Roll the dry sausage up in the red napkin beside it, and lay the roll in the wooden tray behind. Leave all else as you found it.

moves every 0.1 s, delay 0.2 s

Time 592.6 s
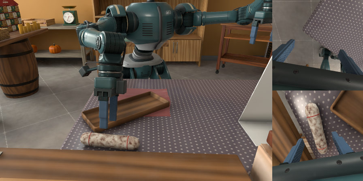C525 R477579367495595469517531593070e450530453 L637545477500600500406500465110e646522545

R501520494
R501517495
R501509497
hold
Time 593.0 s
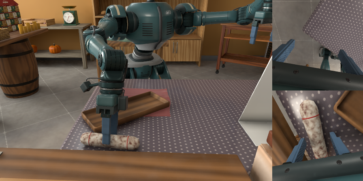C525 R478589364495595469515531594055e456535452 L637545477500600500406500465110e646522545

R500500500
R500500500500500500460
R500501500500500500460
R500500500500500500460
R500500500500500500460
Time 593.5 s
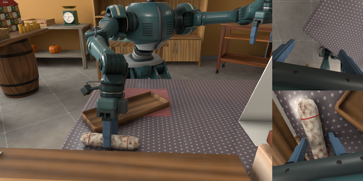C525 R478591364495595469515531594051e458536452 L637545477500600500406500465110e646522545

R500500500500500500490
R500500500500500500490
R500500500500500500490
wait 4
R500483505 L478506489498506500460e498493496
R499468511 L457513477496512501460e495484491
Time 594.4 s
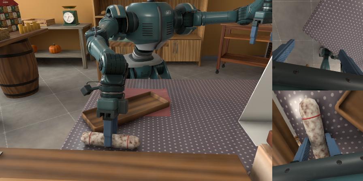C525 R478591364495595469515531594038e458536452 L637545477500600500406500465110e646522545

R497466517503497500500 L449514475495514501460e493487486
R497475522507493500500 L451515477495513501460e491498479
R497482525511488500500 L450517477495514501460e490504477
R496489528515483500500 L450517477495514501460e488505475
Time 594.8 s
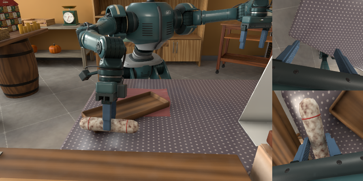C525 R477580369496596472512528595038e450532453 L619551469499600495402498481083e644518541

R496493531518480500500 L450516477495514501465e486505474
R497495530517481501500 L451515478495514501500
R498497519511489500500 L450514477495514501500
R500499507504496500500 L449514476495513501500
